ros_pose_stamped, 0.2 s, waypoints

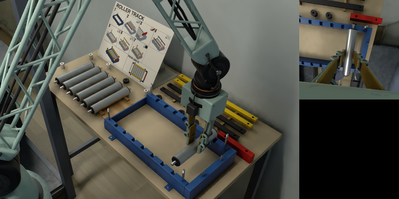R 606 -237 128, -1 2 -100, 0 -100 -2, 37. Camera -42 -694 990, 52 55 -65, 73 -68 0
pose: {position: {x: 0.6057, y: -0.2371, z: 0.1279}, orientation: {x: -1.000, y: -0.001, z: 0.004, w: 0.011}}
gripper: {position: 0.0369}

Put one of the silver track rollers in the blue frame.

pose: {position: {x: 0.6058, y: -0.2414, z: 0.1049}, orientation: {x: -1.000, y: -0.001, z: 0.001, w: 0.001}}
gripper: {position: 0.0273}
